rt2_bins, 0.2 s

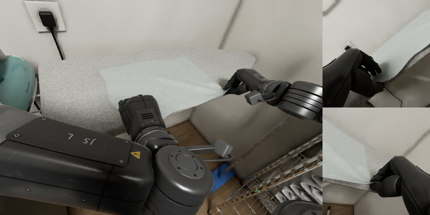R 415 -507 894, 46 -16 -87, 82 -29 49, 0, tips 16 42 124, 21 51 126, 2 47 125, -13 47 122, -28 49 110. L 422 -167 893, 53 -11 -84, -82 17 -55, 21, tips 15 -26 125, 21 -61 126, 4 -62 126, -13 -63 122, -28 -90 109. Camera 211 -51 1179, 55 -45 -70, -51 -85 15

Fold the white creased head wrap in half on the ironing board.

0 128 128 128 128 128 128 255 128 128 128 128 128 128 128 128 128 128 128 128 128 128 128 126 129 128 128 128 128 224 128 125 128 128 131 128 128 131 128 128 130 128 128 128 128
